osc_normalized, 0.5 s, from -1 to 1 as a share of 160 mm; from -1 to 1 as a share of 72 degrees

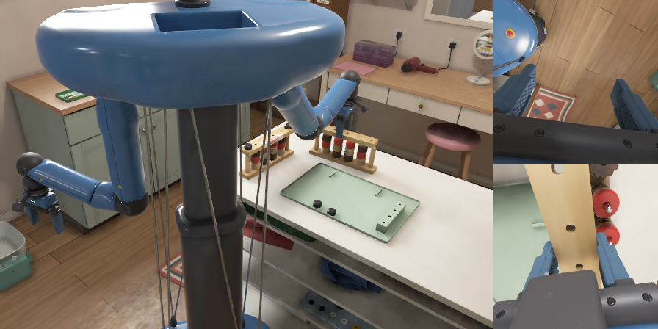R 428 -643 963, 0 0 -100, 64 -77 0, 49. L 220 471 864, 0 0 -100, 64 77 0, 94. Base. Camera -1007 152 1768, 82 -23 -52, -26 -97 2

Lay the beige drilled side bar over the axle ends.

[0.093, -0.118, 0.004, 0.000, 0.000, 0.000, 0.16, 0.000, 0.000, 0.000, 0.000, 0.000, 0.000, -1.00, 0.000, 0.000, 0.000]
